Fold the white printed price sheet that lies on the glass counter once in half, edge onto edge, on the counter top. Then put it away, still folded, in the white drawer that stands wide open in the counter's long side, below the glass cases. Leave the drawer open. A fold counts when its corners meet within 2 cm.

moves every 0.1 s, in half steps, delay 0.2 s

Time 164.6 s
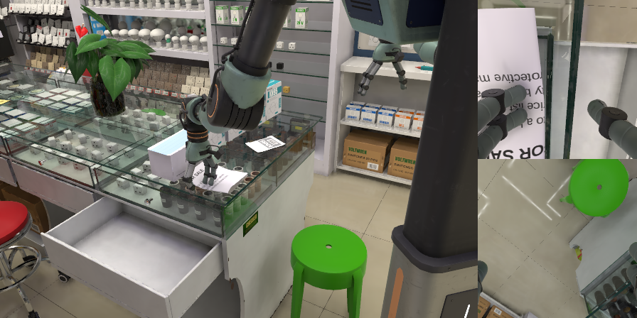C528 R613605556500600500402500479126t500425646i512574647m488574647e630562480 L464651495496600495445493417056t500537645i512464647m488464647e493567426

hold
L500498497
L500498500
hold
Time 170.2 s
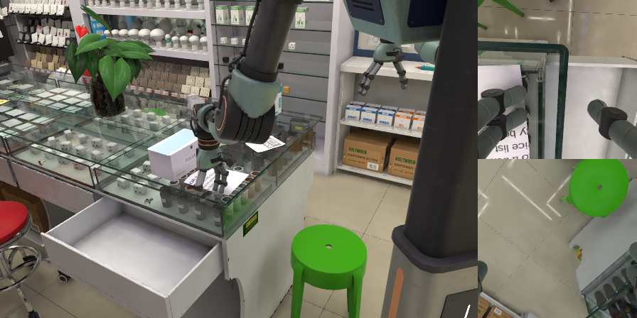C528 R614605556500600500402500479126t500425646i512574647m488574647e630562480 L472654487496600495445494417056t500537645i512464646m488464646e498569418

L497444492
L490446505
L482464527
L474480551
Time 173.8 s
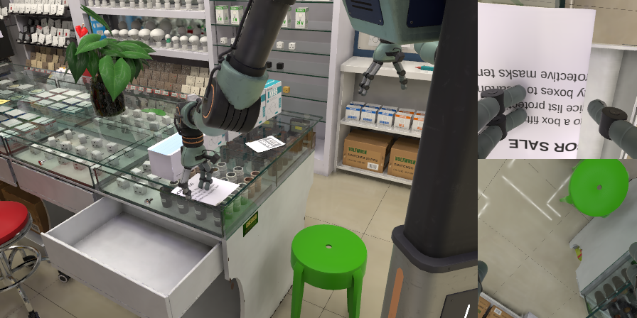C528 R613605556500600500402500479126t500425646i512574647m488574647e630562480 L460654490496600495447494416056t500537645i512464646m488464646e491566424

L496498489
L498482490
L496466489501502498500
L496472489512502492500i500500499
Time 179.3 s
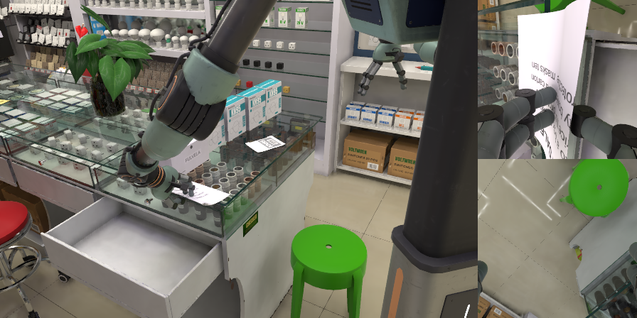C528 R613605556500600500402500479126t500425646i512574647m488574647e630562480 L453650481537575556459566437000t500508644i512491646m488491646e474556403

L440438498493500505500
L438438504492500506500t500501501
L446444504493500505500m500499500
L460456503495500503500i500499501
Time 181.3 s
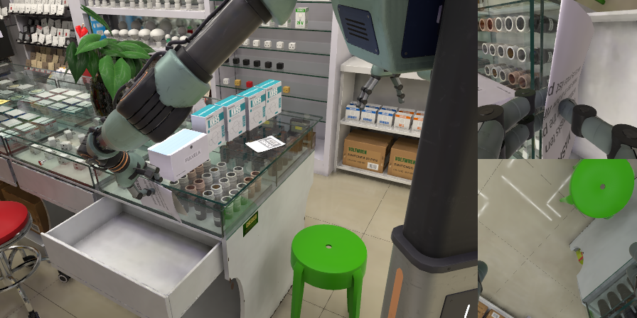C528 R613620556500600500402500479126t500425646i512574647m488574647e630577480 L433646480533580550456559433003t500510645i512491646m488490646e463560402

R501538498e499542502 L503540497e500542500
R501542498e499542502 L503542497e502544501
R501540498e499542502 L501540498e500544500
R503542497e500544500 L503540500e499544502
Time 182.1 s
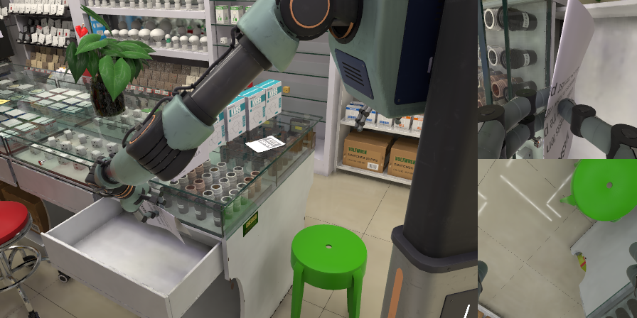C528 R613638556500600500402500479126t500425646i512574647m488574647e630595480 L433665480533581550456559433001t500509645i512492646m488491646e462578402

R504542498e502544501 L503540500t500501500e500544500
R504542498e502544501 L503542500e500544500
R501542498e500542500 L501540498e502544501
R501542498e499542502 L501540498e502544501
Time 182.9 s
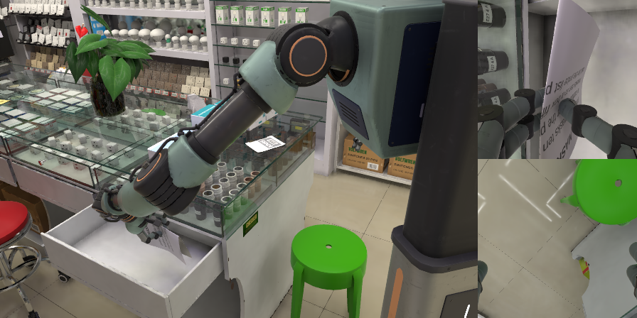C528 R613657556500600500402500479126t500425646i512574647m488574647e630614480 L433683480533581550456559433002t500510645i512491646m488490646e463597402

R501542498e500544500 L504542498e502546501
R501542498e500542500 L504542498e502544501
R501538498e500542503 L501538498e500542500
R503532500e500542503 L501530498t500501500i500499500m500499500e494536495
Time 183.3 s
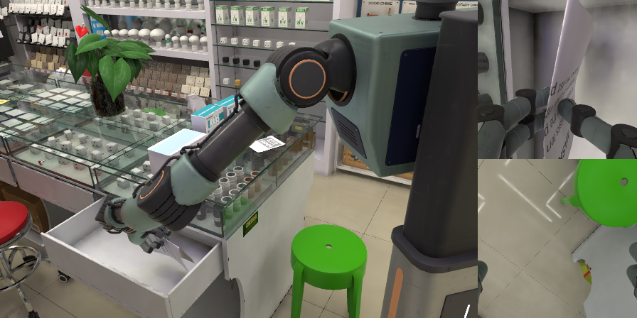C528 R613666556500600500402500479126t500425646i512574647m488574647e630623480 L433692480533580550456559433001t500509645i512492646m488491646e462606402

R503520500e500532503 L501518498e495526493
R503510497e500518503 L501510498e497516497
hold
Lt500499500
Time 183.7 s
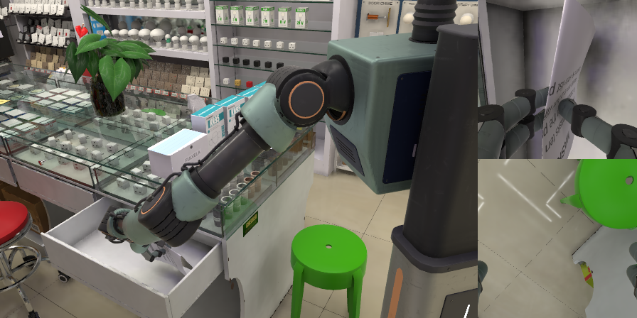C528 R613672556500600500402500479126t500425646i512574647m488574647e630630480 L433698480533581549456559432003t500510645i512491646m488490646e462611401

Li500501500m500501500
hold
hold
hold
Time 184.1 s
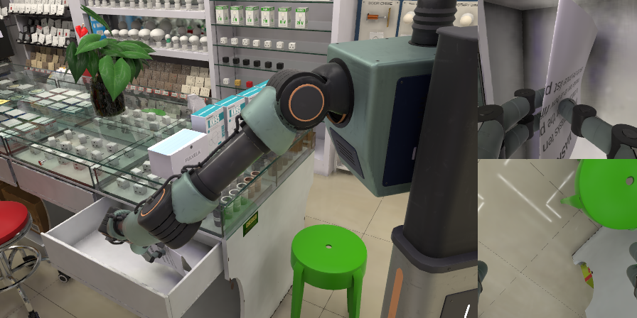C528 R613672556500600500402500479126t500425646i512574647m488574647e630630480 L433699480533581550456559433002t500509645i512491646m488490646e462611401

hold
L503508500499500502500
L503520500497500503500
L502538501497500503500t500501500i500499500m500499500
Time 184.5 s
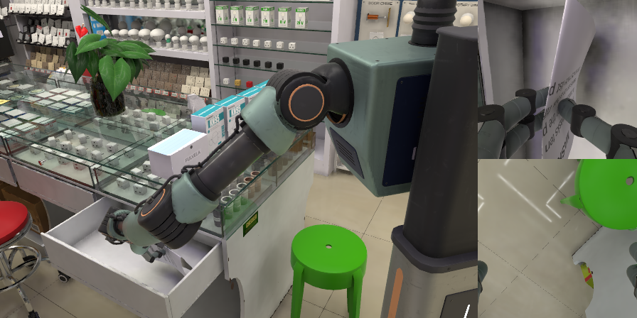C528 R613672556500600500402500479126t500425646i512574647m488574647e630630480 L433699480532581549456559432001t500509645i512491646m488491646e462612401

L502550501496500505500
L504554501495500503500
L504554501493500505500
L504550501489500506500
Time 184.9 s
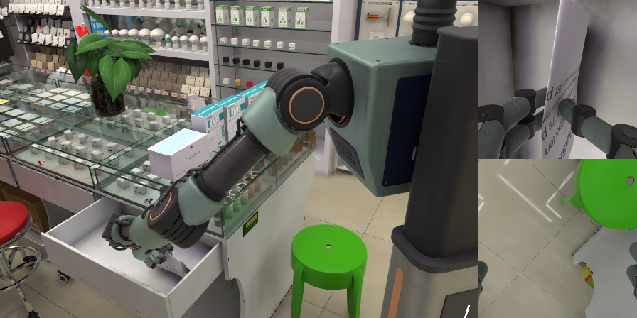C528 R613672556500600500402500479126t500425646i512574647m488574647e630630480 L433708480531582547455557431003t500510645i512491646m488490646e466618409

L503546503485500511500t500499500i500501500m500501500
R503500500 L503540503483500514500
L504538501481500513500
L504528501485500511500
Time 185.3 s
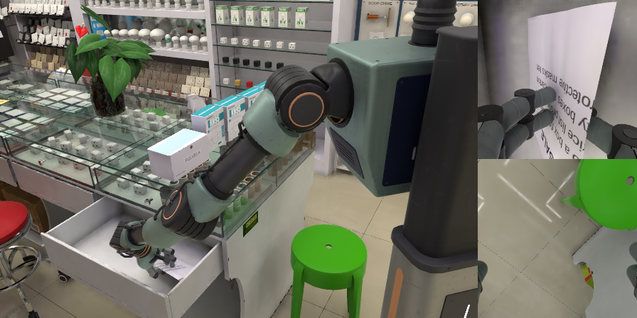C528 R613672556500600500402500479126t500425646i512574647m488574647e630630480 L433719481526588540452548427003t500510645i512491646m488490646e470621418

R501498498 L503520503491500508500
L500510500493500505500
hold
hold
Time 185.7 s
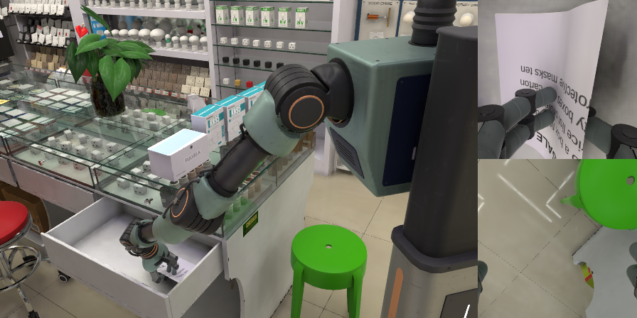C528 R613672556500600500402500479126t500425646i512574647m488574647e630630480 L434725481521592532449538423002t500509645i512491646m488490646e472623424

hold
Lt500503501i500497501m500497501
L503496497t500513501i500487501m500488501
Lt500522501i500480501m500479501
L500494497t500524500i500480500m500479500
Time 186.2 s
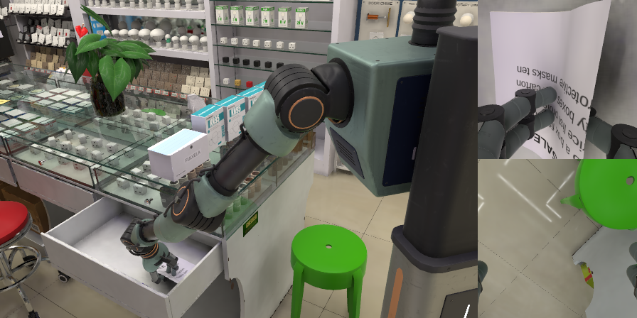C528 R613672556500600500402500479126t500425646i512574647m488574647e630630480 L433725481520593531449537422005t500511646i512490647m488489646e472623424

L498496493497498503500t500522500i500483500m500484500
L496500489495498503500t500520499i500490499m500491499
L498500487493500505500t500517500
L496500489495500503500t500515500
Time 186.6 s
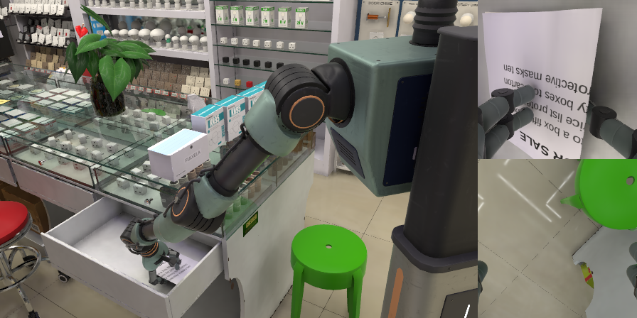C528 R613672556500600500402500479126t500425646i512574647m488574647e630630480 L433724481519593530449535422046t500530645i512467647m488467647e472623422

L498500487495500503500t500512501
L496500486495500503500
L498498487495500503500
L496498489495500503500t500505501
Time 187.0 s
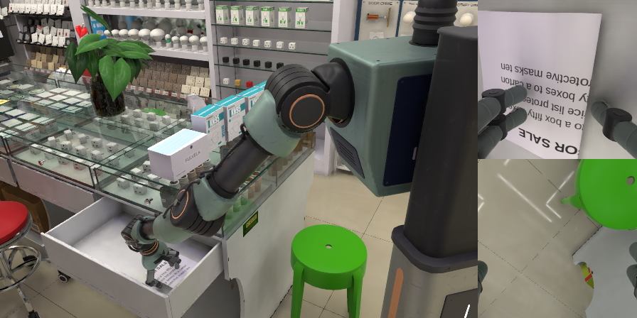C528 R613672556500600500402500479126t500425646i512574647m488574647e630630480 L432723479516595526448531420060t500541644i512464646m488464646e472623420

L497498492t500502501
L498498493497500503500t500499501
Lt500497501
L501496498500500500500t500496501
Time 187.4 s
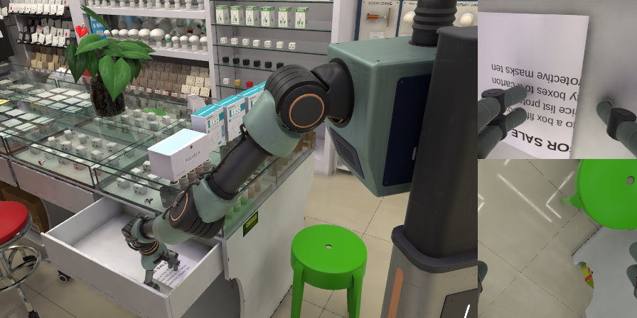C528 R613672556500600500402500479126t500425646i512574647m488574647e630630480 L431723477514596523447527419064t500545645i512464646m488464646e472623419

L503484500501500498500t500495500
L501470498t500495500
L500452497504500498500
L500438497505500497500
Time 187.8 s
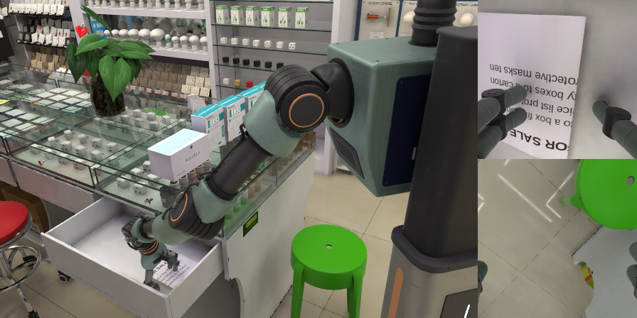C528 R613672556500600500402500479126t500425646i512574647m488574647e630630480 L431722477514596522447526419059t500540646i512464646m488464646e471622416

L501428498507500495500
L503424500507500495500
L503418500508500494500
L504414501508500494500
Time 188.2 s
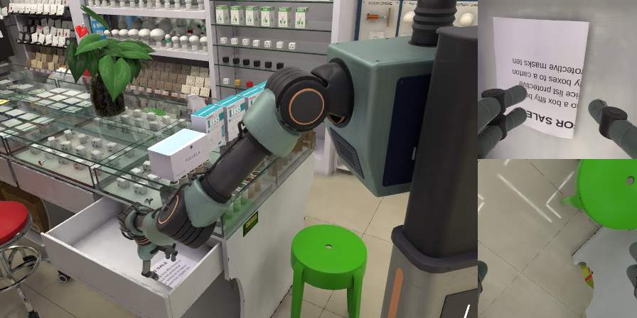C528 R613672556500600500402500479126t500425646i512574647m488574647e630630480 L431709477516595526448530420057t500538646i512464646m488464646e465616405

L503408503509502492500
L503412503509502492500
L504430501508500494500
L504450501505500497500
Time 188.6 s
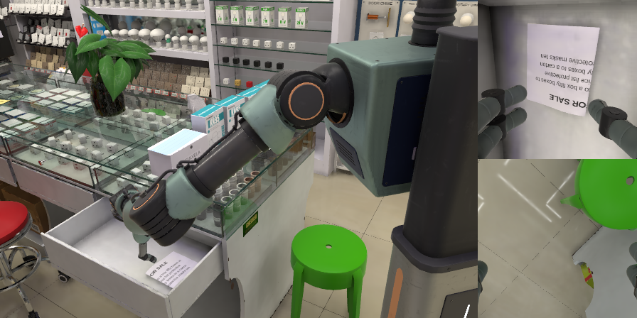C528 R613672556500600500402500479126t500425646i512574647m488574647e630630480 L432691478520593531449537422057t500538646i512464646m488464646e455601396

L503472500
L501488498
hold
hold
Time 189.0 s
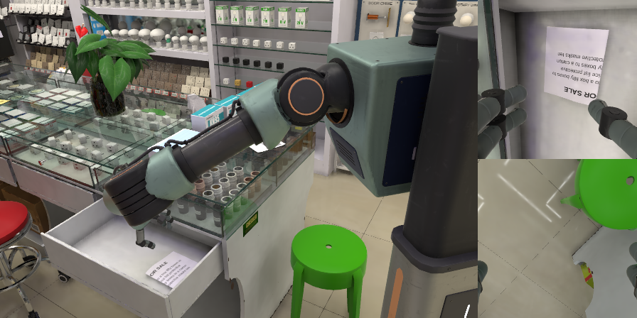C528 R613672556500600500402500479126t500425646i512574647m488574647e630630480 L432682478522591534450540424057t500538646i512464646m488464646e451592395

hold
hold
hold
hold
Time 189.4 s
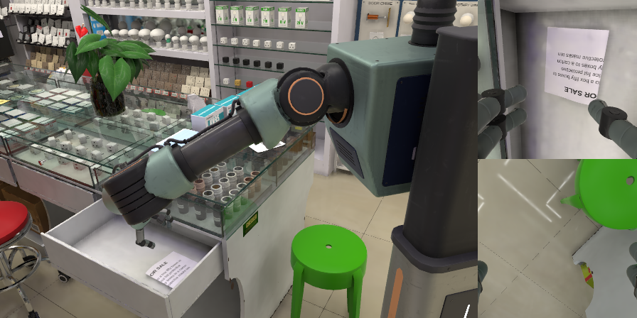C528 R613672556500600500402500479126t500425646i512574647m488574647e630630480 L432682478522591534450541424057t500538646i512464646m488464646e451592395

hold
hold
hold
hold
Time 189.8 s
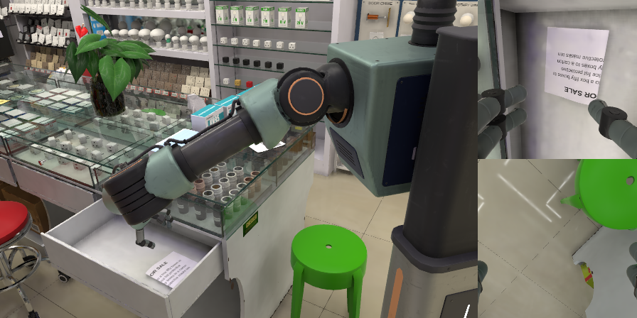C528 R613672556500600500402500479126t500425646i512574647m488574647e630630480 L432682478522591534450541424057t500538646i512464646m488464646e451592395

done
